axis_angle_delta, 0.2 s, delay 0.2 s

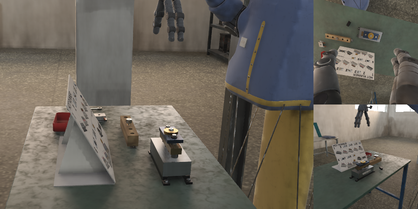R 652 244 473, 0 0 -100, 0 100 0, 152, tips 0 -92 177, 15 90 178, -15 90 178. Base. Camera 1125 1437 604, -34 -90 -29, -94 34 5

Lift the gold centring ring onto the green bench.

position: -0.3 -0.3 0.2; rotation: 0.81 -0.56 0.16 0.2; thumb: 0.0 0.0 0.0; index: 0.0 0.0 0.0; middle: 0.0 0.0 0.0
base: 1.3 2.1 3.1
